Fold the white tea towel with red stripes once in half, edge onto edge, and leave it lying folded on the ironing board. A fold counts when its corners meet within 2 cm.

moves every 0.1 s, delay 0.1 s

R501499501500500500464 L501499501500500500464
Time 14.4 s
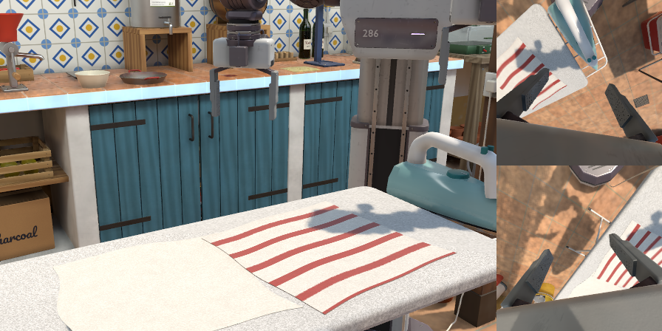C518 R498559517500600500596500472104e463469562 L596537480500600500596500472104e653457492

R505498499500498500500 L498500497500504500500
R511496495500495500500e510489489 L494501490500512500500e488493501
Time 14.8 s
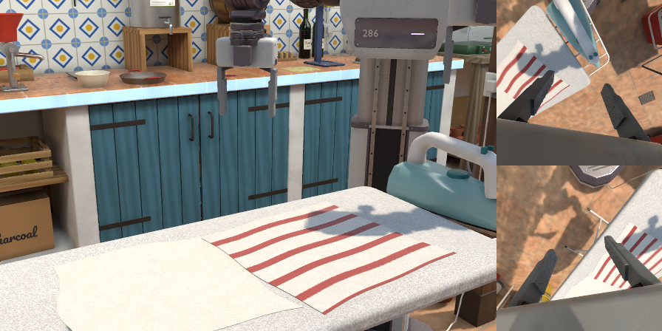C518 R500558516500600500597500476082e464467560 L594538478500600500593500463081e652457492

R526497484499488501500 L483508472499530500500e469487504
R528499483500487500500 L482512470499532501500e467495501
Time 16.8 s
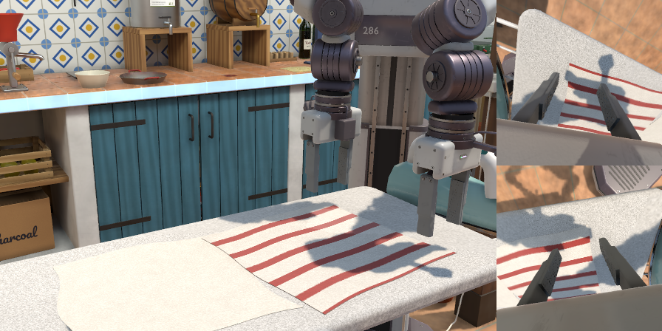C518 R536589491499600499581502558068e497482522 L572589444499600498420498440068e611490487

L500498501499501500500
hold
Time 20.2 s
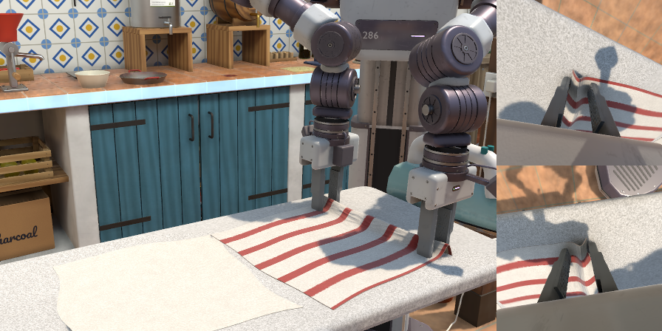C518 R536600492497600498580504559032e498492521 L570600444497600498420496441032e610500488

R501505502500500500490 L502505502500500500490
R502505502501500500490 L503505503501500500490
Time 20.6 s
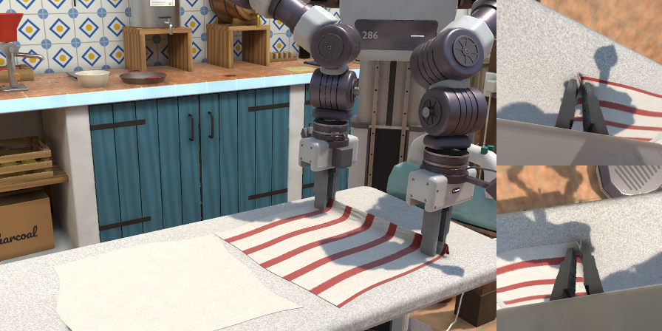C518 R535601491496600498580504559011e499492521 L570601444496600498420495441011e611501487

R502501503500500499495 L503502503500500499495
hold
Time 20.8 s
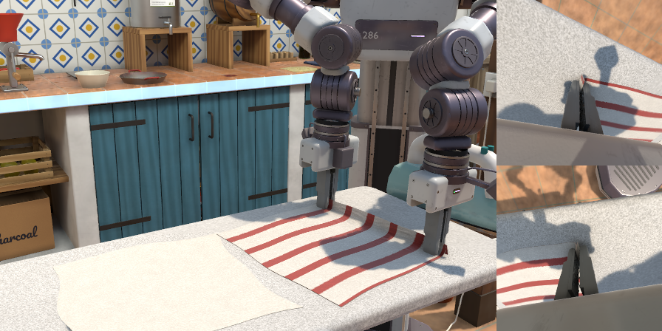C518 R536601492497600498580504559003e499492521 L571601444497600498420496441003e610501488

R500500501
L502501502
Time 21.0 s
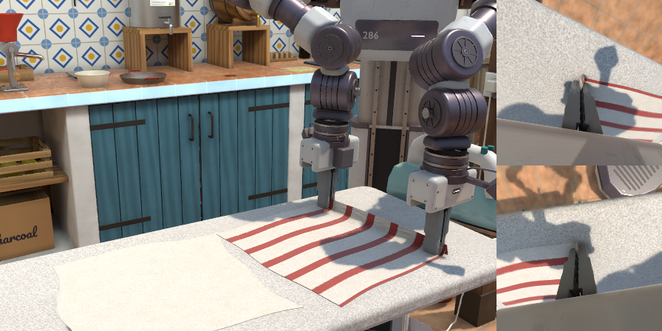C518 R536601492497600497580504559003e498493521 L571601444497600497420496441003e610501488

hold
R501498501501500500500 L503498503501500500500
R502494502501500499500 L504494503501500499500
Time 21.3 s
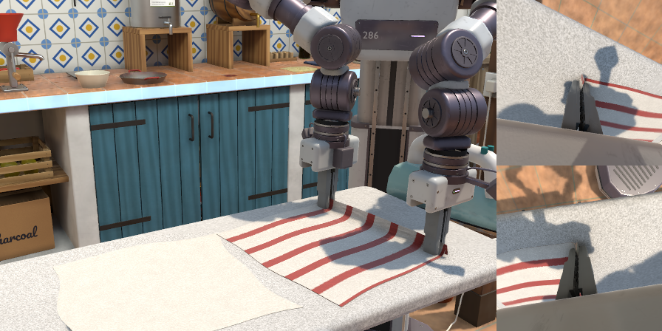C518 R536601492497600498581504559003e498493521 L571601444497600498420496441003e610501488

R504484503501500499500 L505485504501500499500
R506473505e501480501 L507473505
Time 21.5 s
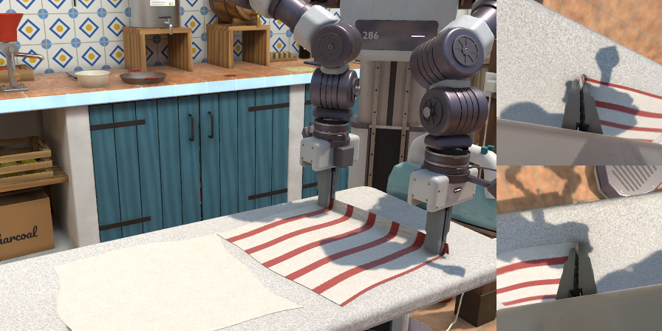C518 R536600492498600499581503559003e498492521 L571600444498600499420497441003e610500487

R511464508 L511464508500501500500
R516458511500501500500 L515457510
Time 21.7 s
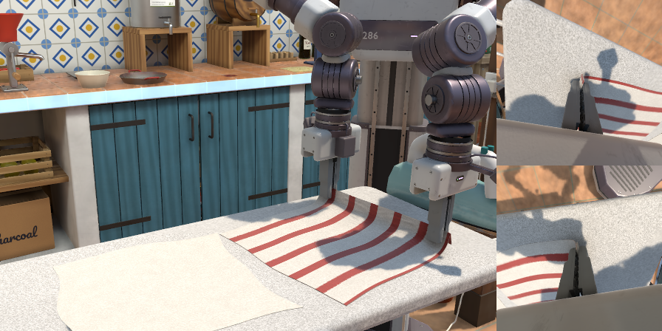C518 R537594493498600499581502559003e498489522 L572594445498600499419498441003e612497487

R521456513 L519456513
R523458514500501500500 L522458514501501500500
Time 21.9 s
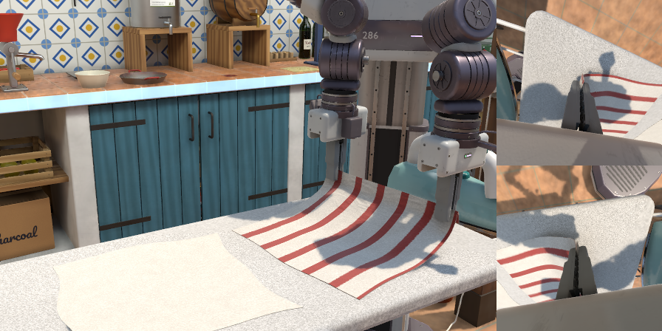C518 R541586495498600498581502559003e498483522 L575586447498600498419497441003e618490485

R525463516501501500500e514474500 L524463515501502499500
R525469516501501500500 L523468514e525475502
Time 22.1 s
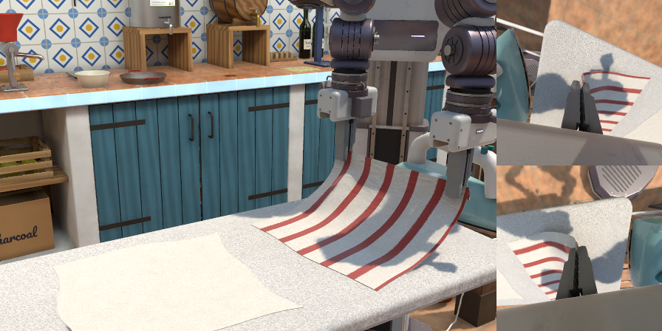C518 R545577497498600498581502558003e500477523 L580578449498600499419497442003e625483485

R522475514500501500500 L521475513e522478503
R519480512500501500500 L519480512501501500500e518485502
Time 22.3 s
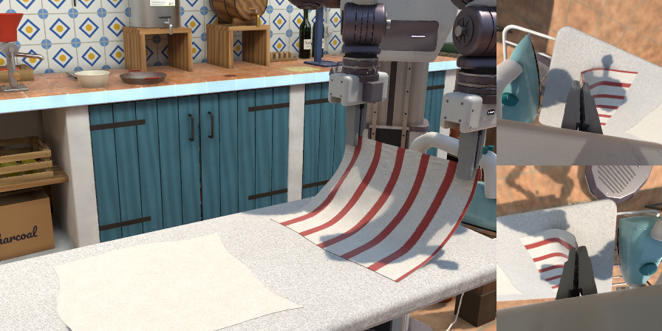C518 R550572500498600499582502557003e503472523 L584572452498600498418498443003e631478485

R514487510 L513487509
R507493506 L506493505
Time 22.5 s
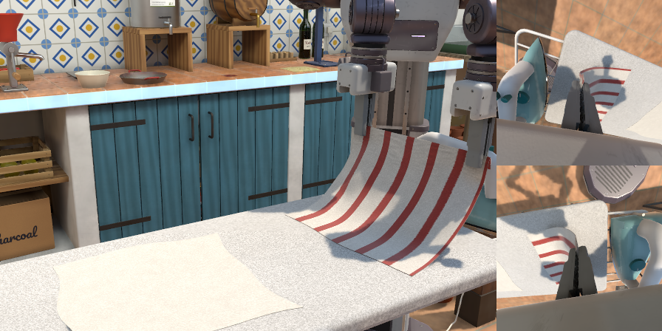C518 R554568502498600499582502557003e505469523 L588568454498600499418498443003e636474485

hold
R499500501
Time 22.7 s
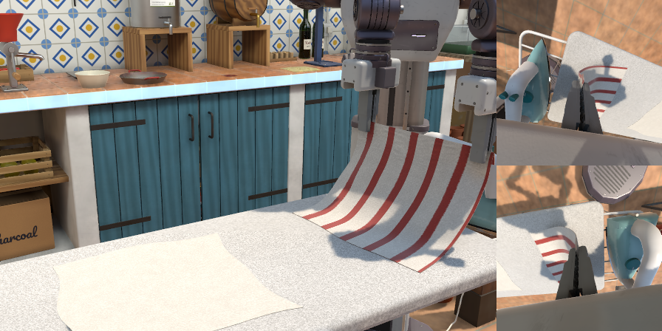C518 R555567503498600499582502557003e506468522 L589567454498600499418498443003e638473485

hold
hold
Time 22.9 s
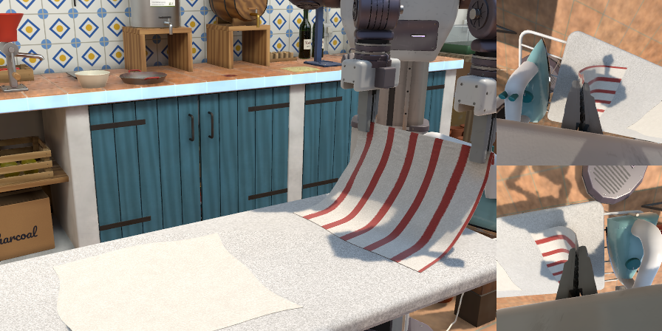C518 R555567503498600499582502557003e506468522 L589567454498600499418498443003e638473485

hold
hold
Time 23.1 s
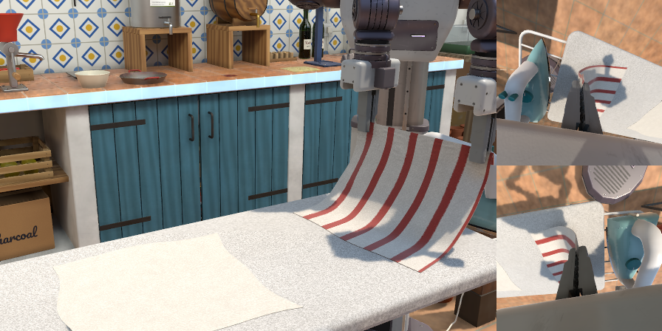C518 R555567503498600499582502557003e506468522 L589567454498600499418498443003e638473485

R498508500 L498507499498500500500
R495516498500501499500 L495515497497500501500
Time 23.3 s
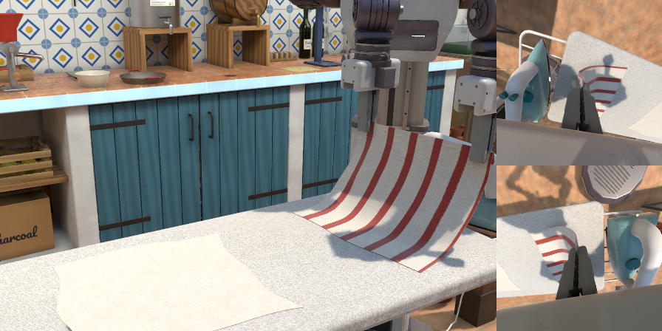C518 R555567503498600499582502557003e506468522 L589567454498600499418498443003e638473485

R492525496 L492524496497500501500
R490529494 L490529494497500502500
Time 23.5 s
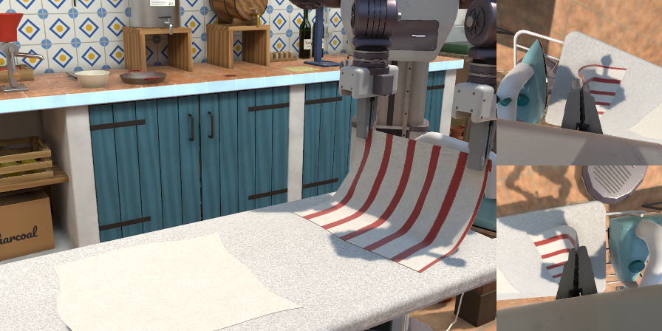C518 R554570503498600499582502557003e506470522 L588570454498600497418497444003e637475485

R487533493 L488532492496500502500
R485533491500499500500 L487532491496500502500
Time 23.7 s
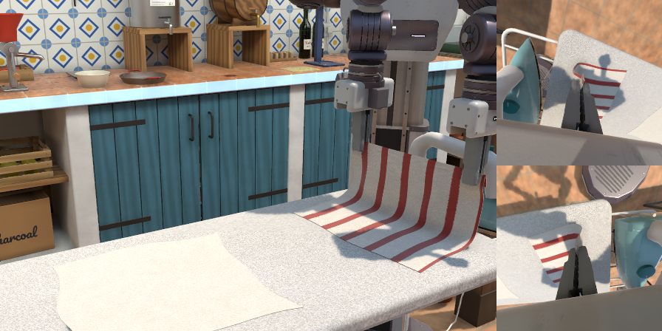C518 R552578501499600499583501556003e505475521 L585577452496600495418494444003e636479484

R483533489 L484532490496499502500
R480531488e492521500 L482530488495499503500
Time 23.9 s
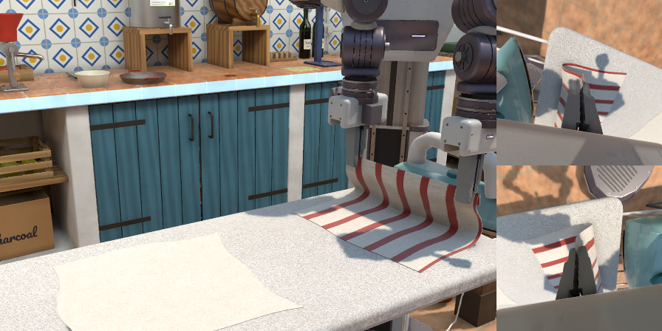C518 R550583499499600500582501557003e503480520 L583582450495600493418492444003e634484483

R477528485500500499500 L479527487495500503500
R476524484 L478523485496500502500
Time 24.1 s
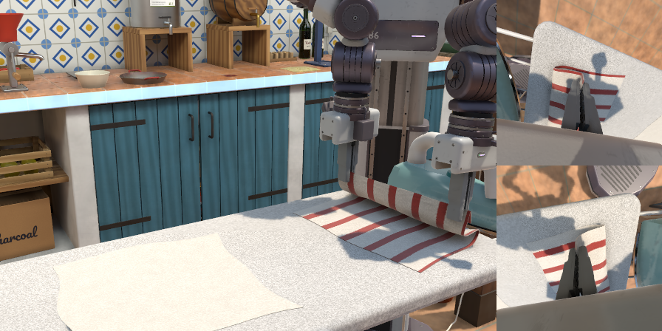C518 R545591496499600500582501557003e502485520 L579590447493599490418488443003e630489483

R476519485 L478518486496499502500
R478514486 L480513487496499502500
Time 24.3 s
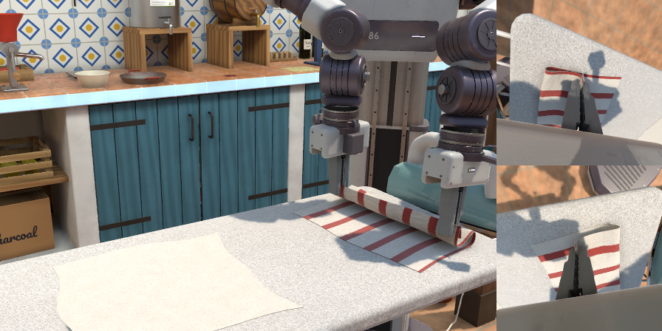C518 R540596492500600500582500557003e500488521 L574595444492599488419486444003e626493484

R483509489 L485507490
R489505492 L490504493498500501500
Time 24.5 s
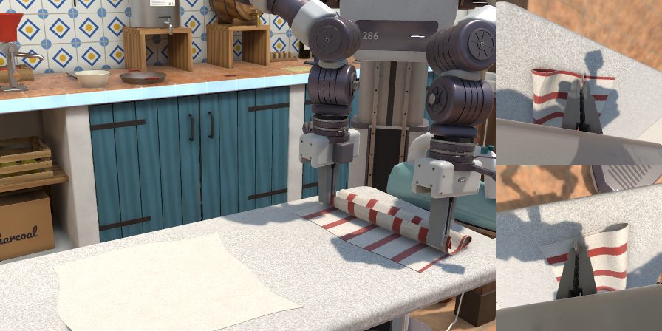C518 R535598489500600500582500557003e498490522 L570597441491598485419484443003e622497484

R494501497 L495501497
R498500500
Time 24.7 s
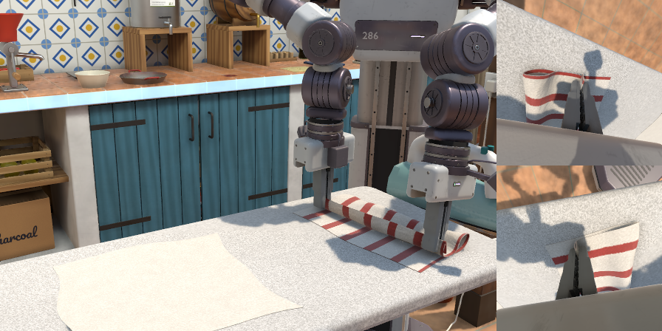C518 R534599488500600500582500557003e497491522 L568598440490598485419483443003e618498485

R500499501
hold
hold
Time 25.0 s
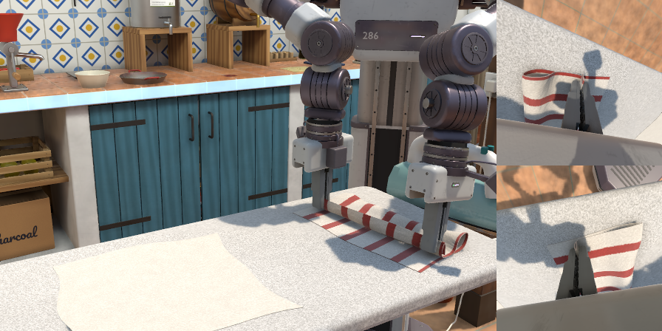C518 R533599488500600500582500557003e497491522 L568598440490598484419483444003e618499485

R500499501500500500510 L501499501500500500510
hold
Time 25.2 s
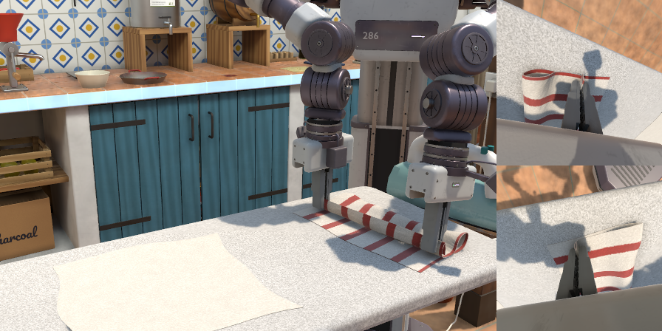C518 R533599488500600500582500557003e497491522 L568598440490598484419483444003e618499485

hold
hold
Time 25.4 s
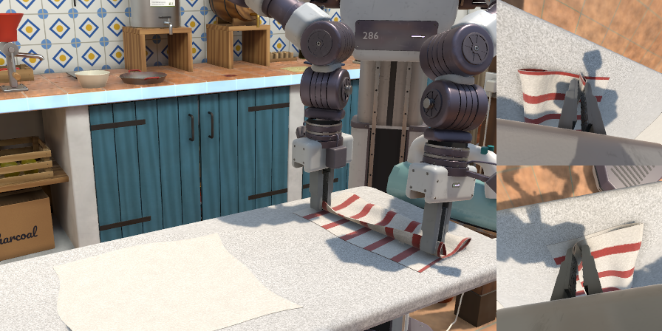C518 R533599488500600500582500557011e497491522 L568598439490598484419483444008e618499485

R499498500500500500503 L498498500499500500503
R495497497 L495497498
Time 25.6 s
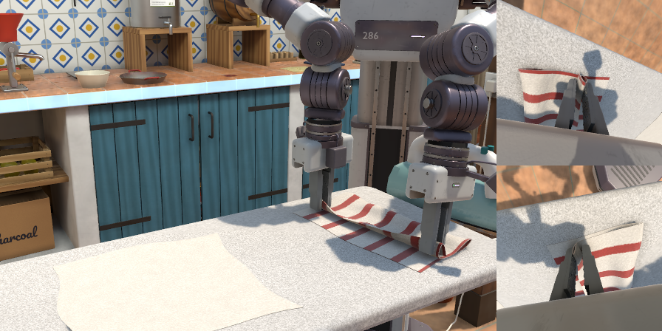C518 R533599488500600500582500557014e497491522 L568598439490598484419483444014e618499485

R492497495500500500503 L492496496500500500503
R490498494 L490497495
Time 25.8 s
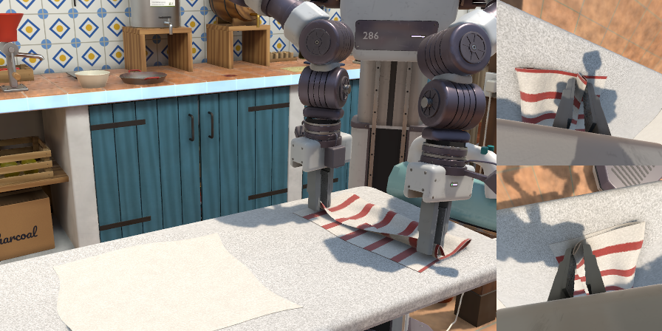C518 R532599487500600500582500557017e497491522 L567598439490598484419483444017e617499485

R491495495500500500505 L491494495500500500505
R494488496 L495488497
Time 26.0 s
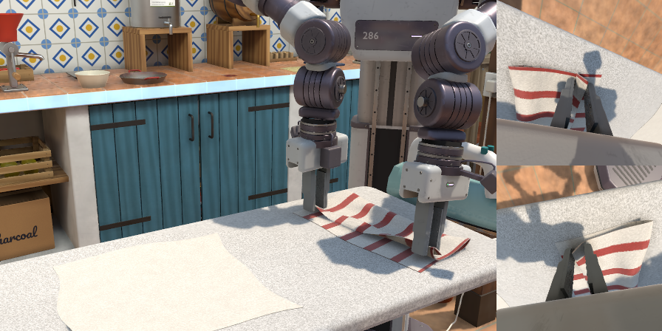C518 R529599486500600500582500557021e496491522 L564597437490598484419483444020e613499486

R498478499500500500513 L499477500500500500513
R500467503e497477504 L502467504
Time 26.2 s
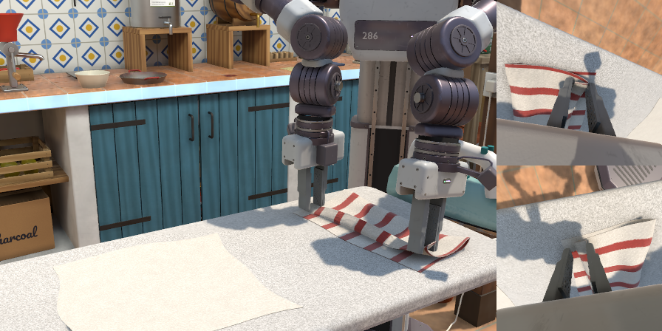C518 R528596485500600500582500557026e496490523 L563595436490598484419483444025e611499487

R502460509500500500524e494472507 L505459508500500501524
R502456515e493469510 L508456514e517465497
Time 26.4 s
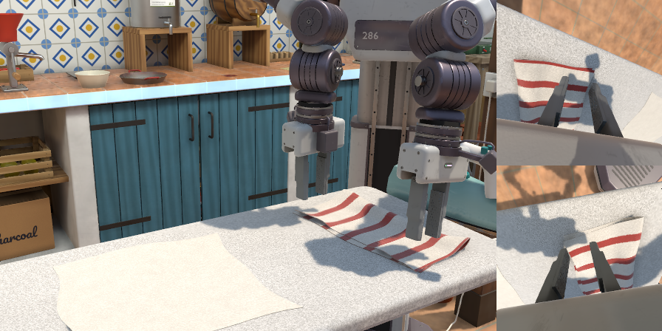C518 R528589485500600500582500557039e495486524 L563588437490598484419483444039e613494487

R503457521500500500526e490470512 L511457520500500500526e522466499
R502460526 L513461524e523468500
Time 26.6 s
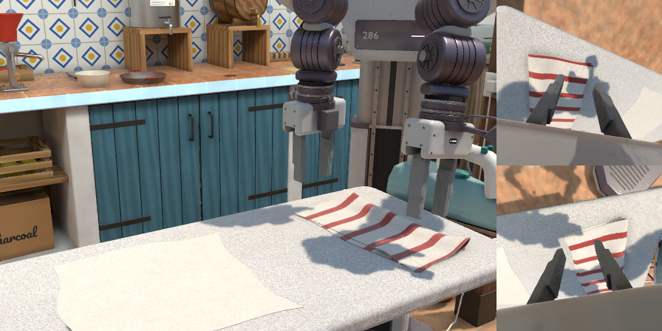C518 R529581488500600500582500557055e493479526 L565579439489598484419482444055e617487486

R502469526500500500524 L513469524500500500524e522477500
R502478522 L511478520
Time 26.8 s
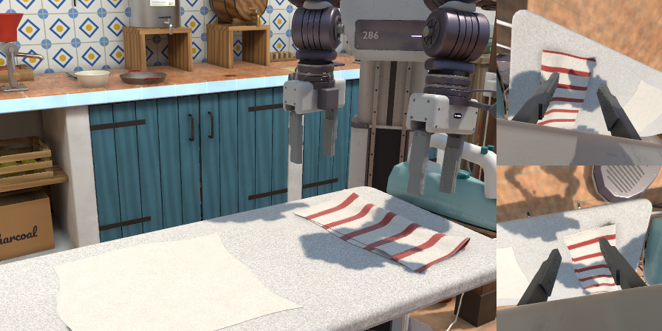C518 R529573493500600499582500557071e490473529 L568572444490598484419482444071e623480485

R501487515 L507487514
R501495508 L504495507
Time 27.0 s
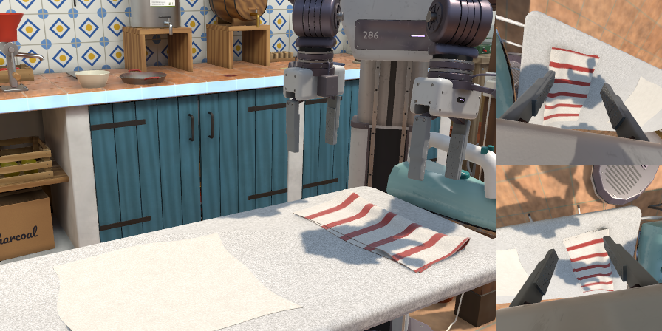C518 R529570497500600499582500557083e488470532 L569568447489598483419482444083e627476485

hold
hold
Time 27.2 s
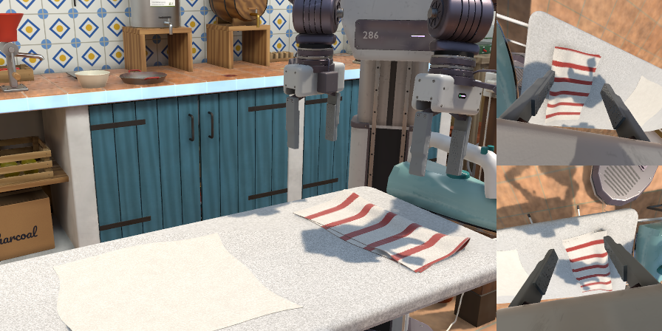C518 R529569498500600500582500557084e488469533 L570567449490598484419482444084e629475486

L501499501
hold
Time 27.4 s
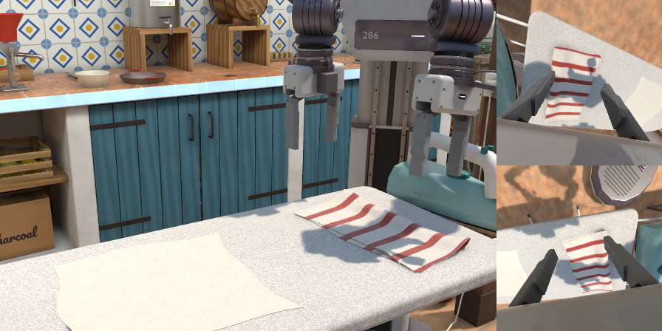C518 R529569498500600500582500557084e488469533 L570567448490598484419482444084e629475486

hold
hold
hold
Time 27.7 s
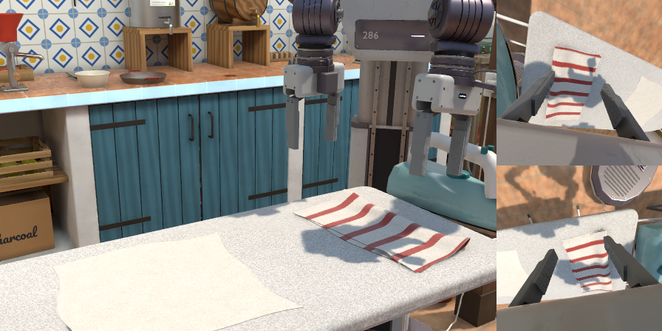C518 R529569498500600500582500557084e488469533 L570567449490598484419482444084e629475486

hold
hold
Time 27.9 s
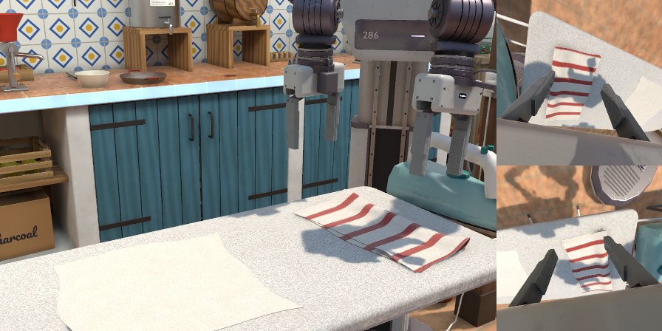C518 R529569498500600500582500557084e488469533 L570567448490598484419482444084e629475486

hold
hold
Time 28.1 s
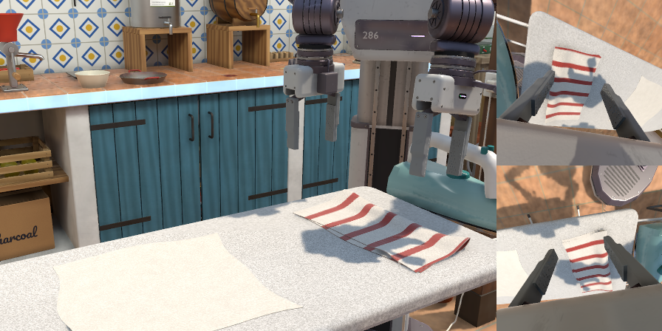C518 R529569498500600500582500557084e488469533 L570567448490598484419482444084e629475486

hold
hold
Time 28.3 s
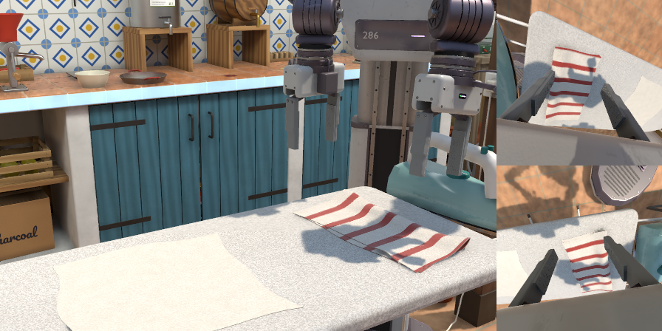C518 R529569498500600500582500557084e488469533 L570567448490598484419482444084e629475486

done
